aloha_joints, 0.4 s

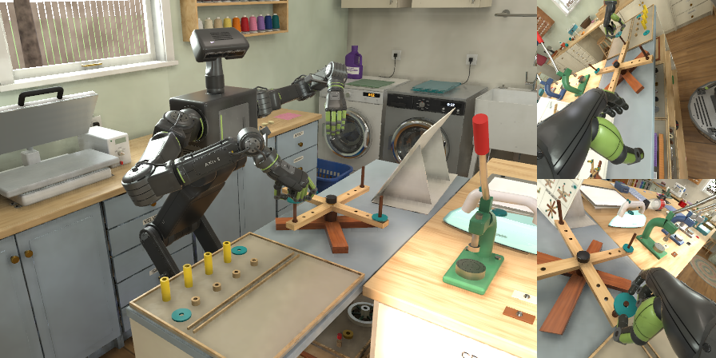R joints 64 62 -49 111 83 -71 24, 474 -212 139, -10 22 -97, 91 42 0, 23, tips 17 20 106, 17 73 108, 6 45 64, -10 42 58, -21 41 52. L joints 102 91 -76 125 121 -77 -24, 317 290 205, -1 0 -100, -46 89 0, 72, tips 15 -3 124, 21 -90 125, 4 -90 126, -12 -91 121, -28 -93 108. Torso joints 405. Base. Camera 1088 -1209 663, -54 76 -36, 82 57 -2
[1.777, 1.586, -1.327, 2.180, 2.111, -1.351, -0.423, 0.75, 0.015, -0.003, 0.124, 0.021, -0.090, 0.125, 0.004, -0.090, 0.126, -0.012, -0.091, 0.121, -0.028, -0.093, 0.108, 1.122, 1.074, -0.862, 1.946, 1.454, -1.245, 0.425, 0.24, 0.017, 0.020, 0.106, 0.017, 0.073, 0.108, 0.006, 0.045, 0.064, -0.010, 0.042, 0.058, -0.021, 0.041, 0.052, 0.405, 0.000, 0.000, 0.000]

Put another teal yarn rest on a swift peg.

[1.777, 1.586, -1.327, 2.180, 2.111, -1.351, -0.423, 0.75, 0.015, -0.003, 0.125, 0.021, -0.090, 0.126, 0.004, -0.090, 0.125, -0.012, -0.091, 0.121, -0.028, -0.093, 0.108, 1.105, 1.078, -0.866, 1.948, 1.443, -1.227, 0.421, 0.09, 0.017, 0.023, 0.105, 0.017, 0.068, 0.106, 0.006, 0.045, 0.064, -0.010, 0.042, 0.058, -0.021, 0.041, 0.052, 0.405, 0.000, 0.000, 0.000]
